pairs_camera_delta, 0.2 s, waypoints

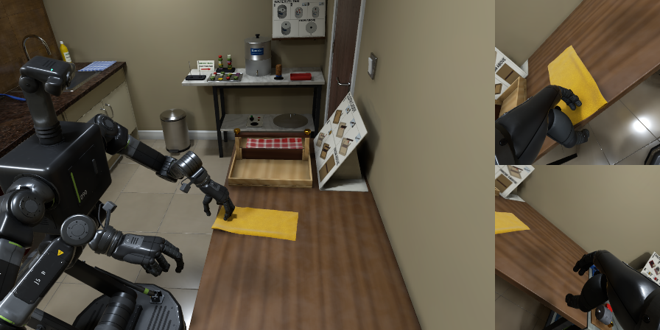R -199 254 829, 38 78 49, 92 -31 -21, 47, tips 15 15 125, 24 78 126, 7 78 126, -10 40 66, -21 39 59. L -111 182 1242, -5 84 55, -98 -14 12, 49, tips 15 -15 124, 24 -79 126, 6 -79 125, -10 -40 66, -22 -39 60. Base. Camera 833, -4 -84 -54

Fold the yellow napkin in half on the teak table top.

R: position x=+0 y=+0 z=+0 thumb thumb_x=+0 thumb_y=+0 thumb_z=+0 index index_x=+0 index_y=+0 index_z=+0 middle middle_x=+0 middle_y=+0 middle_z=+0 ring ring_x=+0 ring_y=+1 ring_z=+0 little little_x=+0 little_y=+0 little_z=+0 | L: position x=-8 y=+0 z=+3 rotation rx=+0.2 ry=-0.6 rz=+0.2 grip=-1 thumb thumb_x=+0 thumb_y=+0 thumb_z=+0 index index_x=+0 index_y=+2 index_z=-1 middle middle_x=+0 middle_y=+0 middle_z=+0 ring ring_x=+0 ring_y=+0 ring_z=+0 little little_x=+0 little_y=+0 little_z=+0 | base forward=+0 left=+0 turn_left=+0.0
